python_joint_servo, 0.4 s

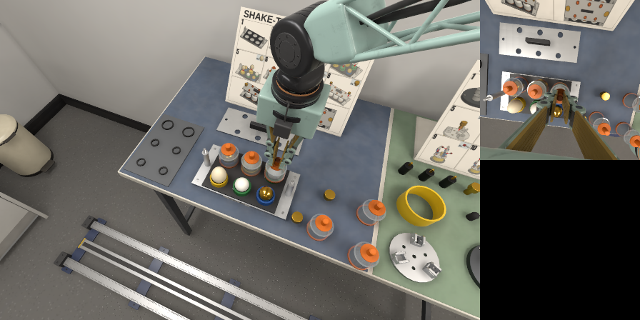R joints 28 38 92 0 50 62, 757 -385 111, 0 0 -100, -100 0 0, 15. Torso joints 59. Base. Camera 713 -27 680, 20 -47 -86, -92 -39 0
arm.servo_j([0.489, 0.660, 1.611, 0.005, 0.870, 1.075])
arm.gripper.move(0.015)
torso.move(0.059)
base.move(0.000, 0.000, 0.000)

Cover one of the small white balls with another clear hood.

arm.servo_j([0.489, 0.667, 1.617, 0.004, 0.857, 1.076])
arm.gripper.move(0.009)
